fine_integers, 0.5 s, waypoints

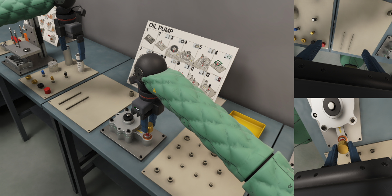R 667 -57 872, 0 0 -100, 100 0 0, 28. L 698 361 981, -1 0 -100, 0 -100 0, 110. Base. Camera 252 -380 1388, 62 50 -61, 64 -77 3
66681,-5746,87229,22211,22207,8,2847,69841,36114,98097,-31383,-38,97,10985,0,0,0

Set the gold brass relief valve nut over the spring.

66581,-5496,86432,22109,22321,-7,2361,69851,36060,98159,-31424,-55,-39,10985,-54,5,3
